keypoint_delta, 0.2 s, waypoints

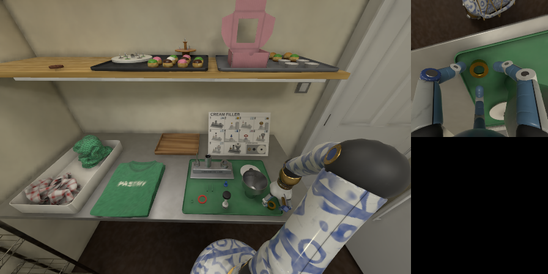R 327 675 371, -3 100 1, -71 -3 70, 58, tips 0 -37 146, 32 18 147, -32 19 146. Base. Camera 720, 0 60 80, 100 0 0

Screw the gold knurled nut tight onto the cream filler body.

R499500501498500504504500498t500501500i500500500m501499500 B501500500
